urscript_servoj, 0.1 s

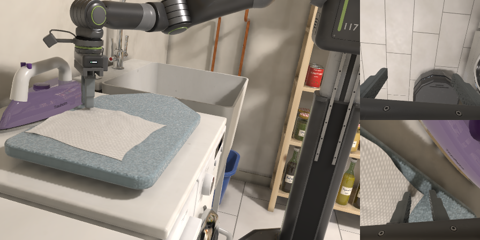R joints 15 64 61 63 -90 26, 431 -670 64, 2 2 -100, -74 -67 -3, 30. L joints 47 11 66 13 -112 7, 641 234 82, 0 0 -100, 0 -100 0, 110. Torso joints 770. Camera 1178 -245 334, -92 -22 -33, -28 95 11
servoj([0.2543, 1.1216, 1.0709, 1.0958, -1.5734, 0.4493]) # right
rq_move(185) # right
servoj([0.8198, 0.1861, 1.1494, 0.2217, -1.9476, 0.1307]) # left
rq_move(0) # left
set_torso([0.770])

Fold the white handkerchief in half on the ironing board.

servoj([0.2503, 1.1064, 1.0488, 1.0928, -1.5458, 0.4229]) # right
servoj([0.8209, 0.1851, 1.1467, 0.2203, -1.9465, 0.1307]) # left
